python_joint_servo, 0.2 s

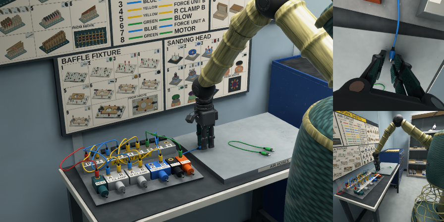R joints 130 -2 -1 94 -1 -37 112, 797 -228 51, -2 -5 -100, 94 -34 -1, 24. Torso joints 534. Base. Camera -415 922 931, 72 -57 -41, -63 -78 -2
arm.servo_j([2.266, -0.028, -0.019, 1.643, -0.025, -0.648, 1.949])
arm.gripper.move(0.024)
torso.move(0.534)
base.move(0.000, 0.000, 0.000)

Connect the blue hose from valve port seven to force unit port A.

arm.servo_j([2.288, -0.042, -0.021, 1.644, -0.021, -0.669, 1.954])
arm.gripper.move(0.028)
